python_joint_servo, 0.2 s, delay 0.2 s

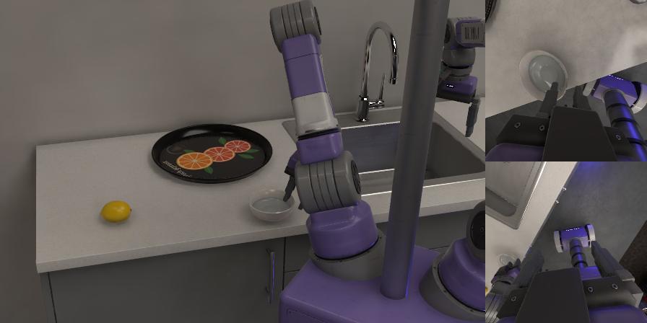R joints -41 35 -8 85 -13 72 39, 426 51 285, 0 0 -100, 0 -100 0, 94. L joints 19 18 -7 141 -82 32 56, 273 359 66, -2 29 -96, 8 -95 -29, 32. Torso joints 323. Camera -1085 -285 984, 76 45 -48, 51 -86 0
right.servo_j([-0.714, 0.609, -0.135, 1.490, -0.222, 1.254, 0.687])
right.gripper.move(0.094)
left.servo_j([0.332, 0.320, -0.121, 2.455, -1.430, 0.554, 0.975])
left.gripper.move(0.032)
torso.move(0.323)

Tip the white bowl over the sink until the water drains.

left.servo_j([0.357, 0.407, -0.155, 2.436, -1.584, 0.511, 1.107])
